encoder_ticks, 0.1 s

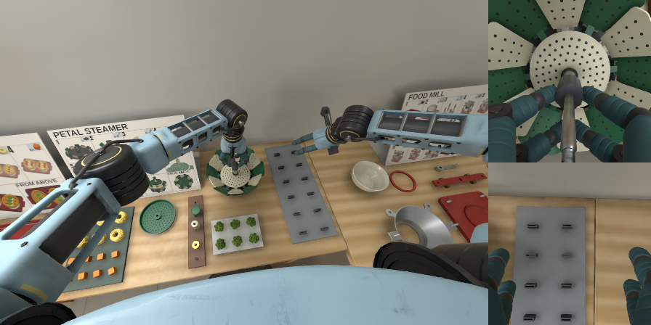R joints 98 72 -123 114 -121 48 -37, 494 -320 174, 42 2 -91, 4 -100 0, 112, tips 18 -66 131, 19 65 131, -19 65 132, -19 -65 131. L joints 67 -2 -85 53 -112 81 134, 510 -37 119, -1 0 -100, 21 98 0, 19, tips 18 17 130, 19 -18 131, -19 -5 126, -19 6 126. Torso joints 839. Base. Head -9 57. Camera 122 -13 706, 53 -8 -84, -15 -99 0
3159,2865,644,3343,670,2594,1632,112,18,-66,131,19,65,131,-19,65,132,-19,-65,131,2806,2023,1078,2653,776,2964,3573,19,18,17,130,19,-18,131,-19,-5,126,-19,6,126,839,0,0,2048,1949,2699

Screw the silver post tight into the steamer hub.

3160,2864,645,3342,671,2594,1631,112,18,-66,131,19,66,132,-19,66,131,-19,-66,132,2811,2013,1065,2641,786,2958,3427,5,18,1,124,19,6,120,-19,6,121,-19,-5,120,839,0,0,2048,1950,2699
